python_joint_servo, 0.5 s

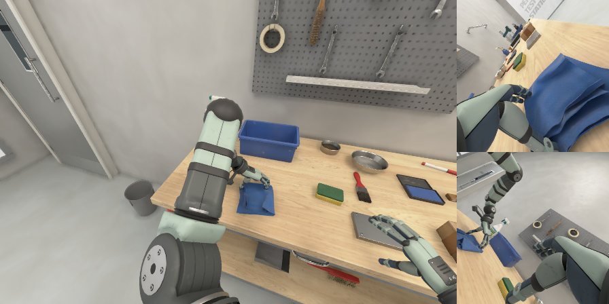R joints 99 28 61 97 -23 -11 -86, 502 109 164, 14 75 -64, 11 63 76, 81, tips 13 -10 103, 18 89 104, 3 90 105, -11 90 102. L joints 134 39 -52 96 -61 -11 -63, 407 486 13, 9 -3 -100, -89 44 -9, 81, tips 13 14 100, 18 -92 101, 3 -97 100, -11 -95 99. Torso joints 737. Camera 91 80 584, 35 72 -60, 90 -43 0
right.servo_j([1.734, 0.484, 1.065, 1.696, -0.407, -0.199, -1.497])
right.gripper.move(0.081)
right.move_thumb(0.013, -0.010, 0.103)
right.move_index(0.018, 0.089, 0.104)
right.move_middle(0.003, 0.090, 0.105)
right.move_ring(-0.011, 0.090, 0.102)
left.servo_j([2.332, 0.682, -0.900, 1.679, -1.063, -0.186, -1.108])
left.gripper.move(0.081)
left.move_thumb(0.013, 0.014, 0.100)
left.move_index(0.018, -0.092, 0.101)
left.move_middle(0.003, -0.097, 0.100)
left.move_ring(-0.011, -0.095, 0.099)
torso.move(0.737)

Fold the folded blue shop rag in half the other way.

right.servo_j([1.734, 0.483, 1.066, 1.695, -0.406, -0.199, -1.496])
left.servo_j([2.346, 0.703, -0.920, 1.683, -1.080, -0.188, -1.121])
left.gripper.move(0.071)
left.move_thumb(0.013, 0.004, 0.104)
left.move_index(0.018, -0.087, 0.104)
left.move_middle(0.003, -0.092, 0.103)
left.move_ring(-0.011, -0.090, 0.101)
